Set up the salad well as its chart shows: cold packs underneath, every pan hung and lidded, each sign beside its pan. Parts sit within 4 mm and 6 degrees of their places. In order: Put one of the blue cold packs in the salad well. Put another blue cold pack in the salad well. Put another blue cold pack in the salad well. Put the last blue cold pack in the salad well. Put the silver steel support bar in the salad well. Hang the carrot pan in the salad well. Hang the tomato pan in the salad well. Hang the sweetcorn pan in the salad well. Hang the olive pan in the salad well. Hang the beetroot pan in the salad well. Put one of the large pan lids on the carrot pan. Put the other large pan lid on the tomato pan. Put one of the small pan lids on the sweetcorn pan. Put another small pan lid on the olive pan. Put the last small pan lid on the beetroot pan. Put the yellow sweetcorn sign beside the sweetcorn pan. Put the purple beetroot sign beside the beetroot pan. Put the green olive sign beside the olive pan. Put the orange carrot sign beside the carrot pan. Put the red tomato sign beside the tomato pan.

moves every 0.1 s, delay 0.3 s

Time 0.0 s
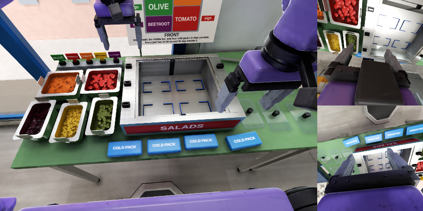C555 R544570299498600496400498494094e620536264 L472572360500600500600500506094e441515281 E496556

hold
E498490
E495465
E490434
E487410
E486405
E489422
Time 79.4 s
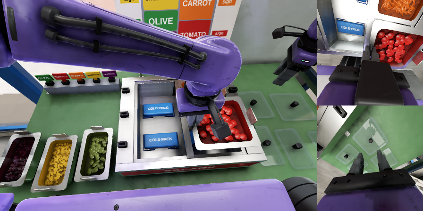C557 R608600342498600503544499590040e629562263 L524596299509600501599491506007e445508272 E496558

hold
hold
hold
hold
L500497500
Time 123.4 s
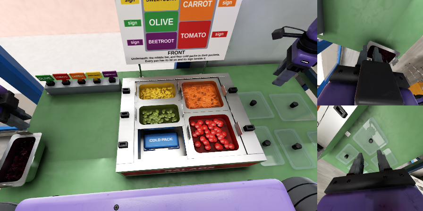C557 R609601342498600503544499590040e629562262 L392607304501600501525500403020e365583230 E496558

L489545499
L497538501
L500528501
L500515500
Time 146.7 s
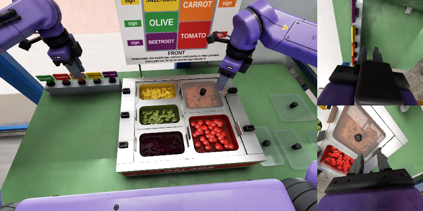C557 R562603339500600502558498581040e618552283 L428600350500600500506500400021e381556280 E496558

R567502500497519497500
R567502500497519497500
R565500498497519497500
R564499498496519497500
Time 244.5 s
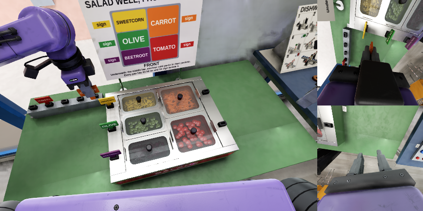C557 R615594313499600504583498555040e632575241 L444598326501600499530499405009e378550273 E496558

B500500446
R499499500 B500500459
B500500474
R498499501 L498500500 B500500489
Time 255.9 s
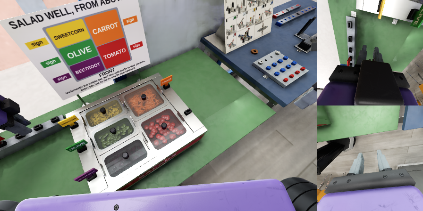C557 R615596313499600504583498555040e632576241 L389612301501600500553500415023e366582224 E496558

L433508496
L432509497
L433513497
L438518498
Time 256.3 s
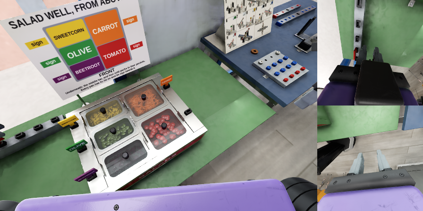C557 R615596313499600504583498555040e632576241 L364615299501600500553499415023e368587219 E496558

L455528498
L474535499
L489534499
L497527499
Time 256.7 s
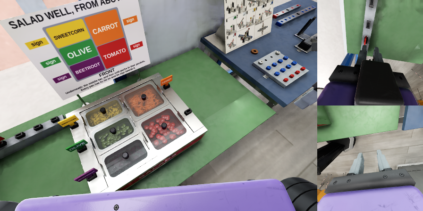C557 R615596313499600504583498555040e632576241 L345619299501600500553499415023e368588221 E496558

L499516499
hold
hold
L500501500
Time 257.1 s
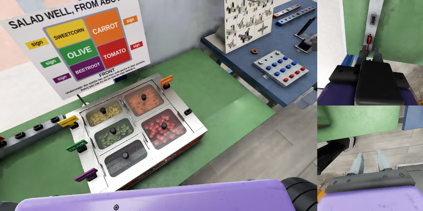C557 R615596313499600504583498555040e632576241 L341630298501600499553499415023e369591221 E496558

hold
L500501501
L501503503500501500500e499503503
L501507505
L501512505
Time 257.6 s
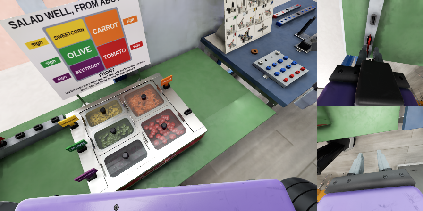C557 R615596313499600504583498555040e632576241 L340631298500600500553500415023e369592221 E496558

L500516504
L500519501
L500520500
L501517500
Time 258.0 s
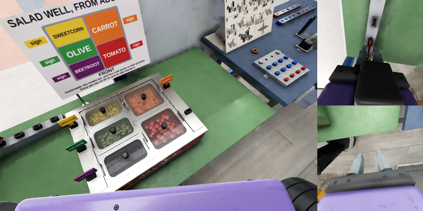C557 R614595313499600504583498555040e632576241 L341633300500600499552499415023e369592222 E496558

L501514500
hold
L500504500
hold
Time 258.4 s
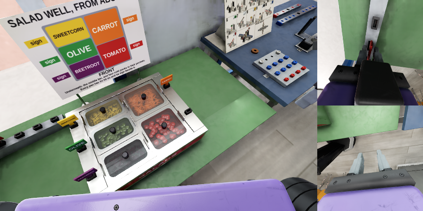C557 R615595313499600504583498555040e632576241 L341639300500600499552499415023e369594222 E496558

hold
hold
L500500500500500500478
hold
hold
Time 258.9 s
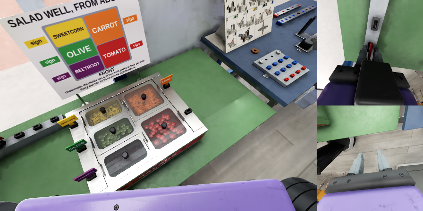C557 R615595313499600504583498555040e632576241 L341641300500600500552500415023e369594221 E496558

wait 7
L500498500
L500496500
L500494500
L500493500
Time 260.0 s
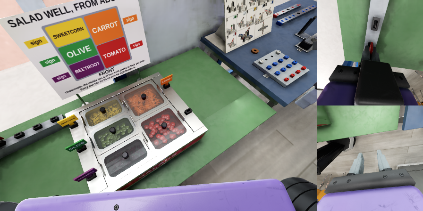C557 R615595313499600504583498555040e632576241 L341641300500600500552500415009e369594221 E496558

L500492500
L500492500
L500492501
L500493501
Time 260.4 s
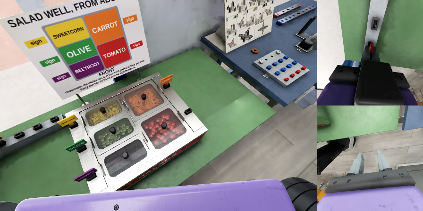C557 R615595313499600504583498555040e632576241 L341639300500600500552500415009e369594221 E496558

L500492500
L500492499e500501501
L500494499
hold
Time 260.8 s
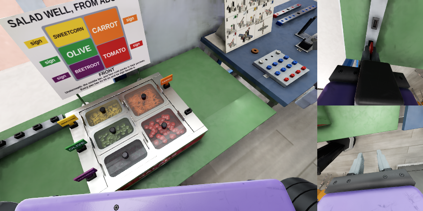C557 R615595313499600504583498555040e632576241 L341636300500600500552500415009e369592222 E496558

L500499500
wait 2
L501489499
L503478498
L506463498
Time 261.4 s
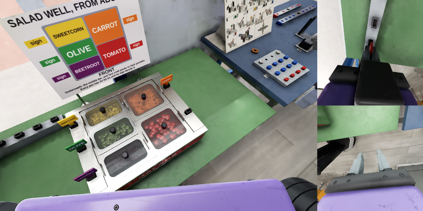C557 R615595313499600504583498555040e632576241 L341634300500600500552499415009e369593222 E496558

L512455498
L527455497
L544461496
L558471495
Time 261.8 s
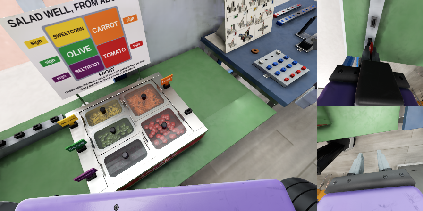C557 R615595313499600504583498555040e632576241 L342628300500600500552500415009e368591222 E496558

L564477495e500493493
L566480495
L566481496
L567481497
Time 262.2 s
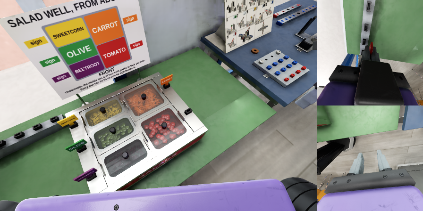C557 R615595313499600504583498555040e632576241 L354614298499600500552501415009e368586219 E496558

L568482498
L569484500
L569488502
L568492508
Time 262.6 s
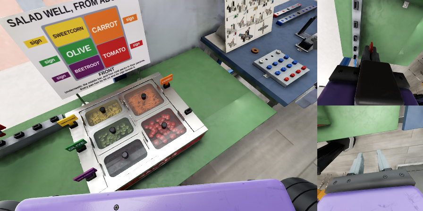C557 R615595313499600504583498555040e632576241 L377607297499600500552501415009e367582218 E496558

L567496514
L567499517
L568501518
L568500518
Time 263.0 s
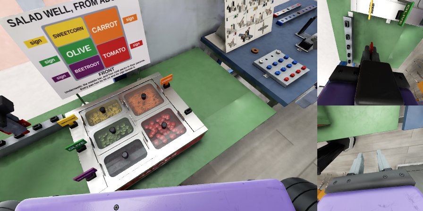C557 R614595313499600504583498555040e632576241 L400602297499600500552500415009e365576226 E496558

L567499519
L567498519
L568499518
L569500518e533471562
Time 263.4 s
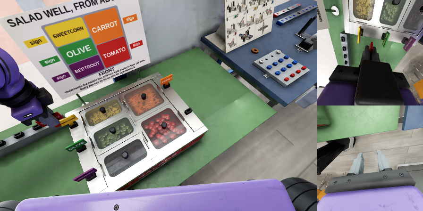C557 R615595313499600504583498555040e632576241 L423602303499600499552500415009e365565245 E496558

L569502519
L569502519
L569503519e549483553
L569503517
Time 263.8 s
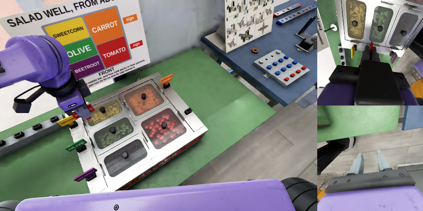C557 R615595313499600504583498555040e632576241 L446601309499600499552500415009e374552267 E496558

L570503516e556491544
L571504514
L572505513e562497535
L571507512
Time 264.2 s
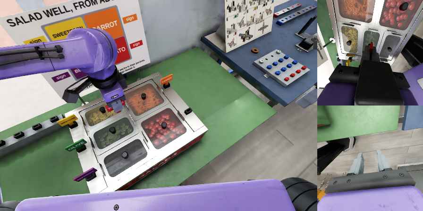C557 R614595313499600504583498555040e632576241 L470602315499600499552500415009e391545286 E496558

L570507512e564503524
L569507512
L568506513e565507514
L567507513
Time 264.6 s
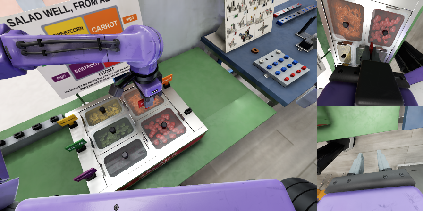C557 R614595313499600504583498555040e632576241 L494604320499600499552499415009e413543299 E496558

L564510512e563513505
L550520509
L533529506
L515531504
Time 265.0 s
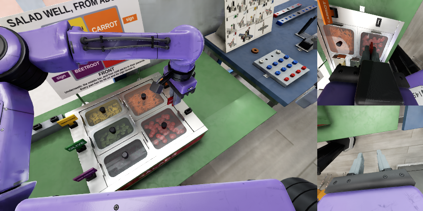C557 R614595313499600504583498555040e632576241 L518606324499600499552499415009e436545304 E496558

L504527502e504516504
L500517501
hold
hold
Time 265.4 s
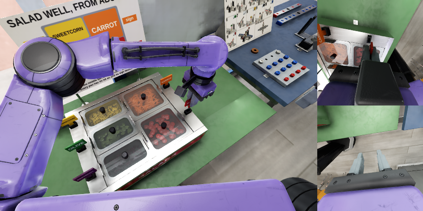C557 R614595313499600504583498555040e632576241 L531615326499600499552499415009e450550304 E496558

L500500500
hold
hold
L499500502
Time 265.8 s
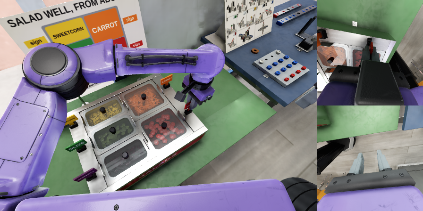C557 R614595313499600504583498555040e632576241 L532619326500600500552499415009e450553305 E496558

L499501504
L499503504
L499504502
L499505500
L499506499
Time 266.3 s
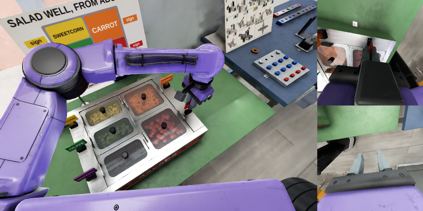C557 R615595313499600504583498555040e632576241 L532619327500600500552500415009e450553305 E496558

L500507499
L500507500
L500507500
L500506500
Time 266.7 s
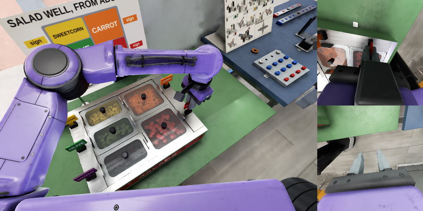C557 R614595313499600504583498555040e632576241 L531621327500600500552500415009e450554305 E496558

L500506499
L499508499
L499499500500500500500
L499496500
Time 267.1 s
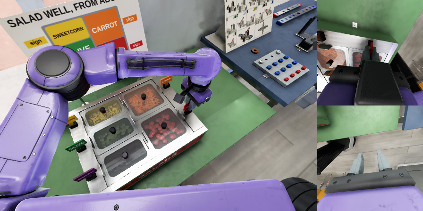C557 R614595313499600504583498555040e632576241 L531623327500600500552500415009e450555306 E496558

hold
hold
hold
hold
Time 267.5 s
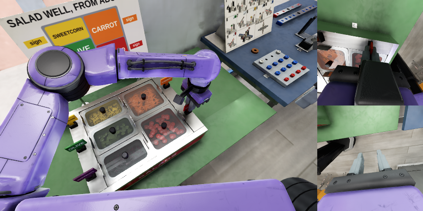C557 R614595313499600504583498555040e632576241 L531624327500600500552500415009e450555305 E496558

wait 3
L500501500
L500502500
L500504500
L500506500
L500507500
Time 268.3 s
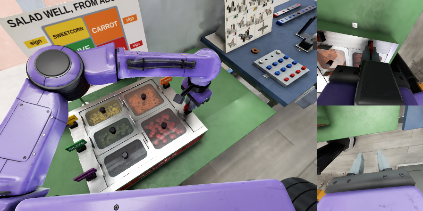C557 R614595313499600504583498555040e632576241 L532624327500600500552500415009e450555306 E496558

L500507500
L500507499
L499507499
L499505499
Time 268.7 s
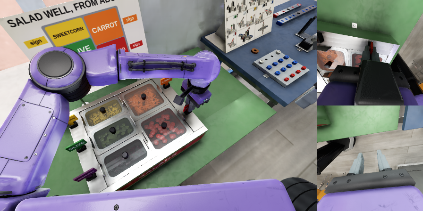C557 R614595313499600504583498555040e632576241 L532625328500600500552500415009e451556306 E496558

L500500500
hold
hold
hold
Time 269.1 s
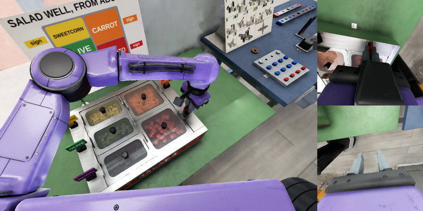C557 R615595313499600504583498555040e632576241 L532627328501600500552500415009e451556306 E496558

hold
hold
L500500500500500500522
hold
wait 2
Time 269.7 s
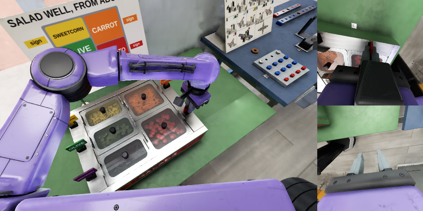C557 R615595313499600504583498555040e632576241 L532627327500600500552500415009e451556306 E496558

hold
hold
L499499500
L499491500
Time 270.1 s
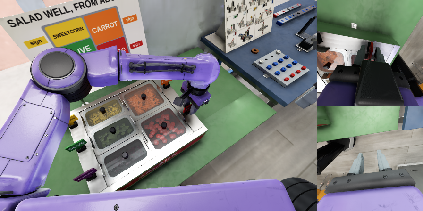C557 R614595313499600504583498555040e632576241 L532627327500600500552500415031e451556306 E496558

L499480499
L500465499
L499454498499499500503e498479495
L488451497
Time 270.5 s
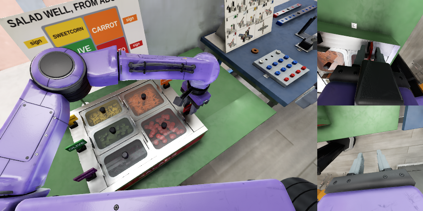C557 R614595313499600504583498555040e632576241 L531626327500600500552500415031e451556306 E496558

L472455495499500500506
L454467493e453478496
L441478491500500500505
L435486490e437489492
